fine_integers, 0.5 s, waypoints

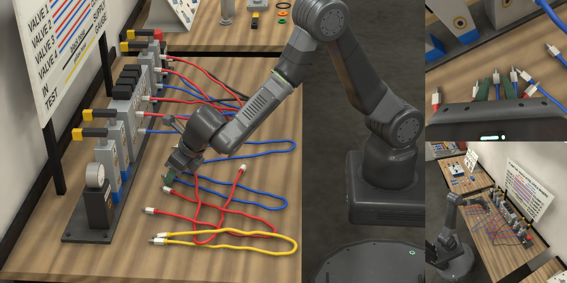R 636 198 16, 47 -19 -86, -38 -92 0, 29. Base. Camera 302 1563 1025, 13 -83 -54, -99 -13 -5
63613,19815,1622,28781,-5764,7881,2888,0,0,0

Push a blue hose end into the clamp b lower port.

63696,19808,1572,28869,-5586,7930,0,7,12,7
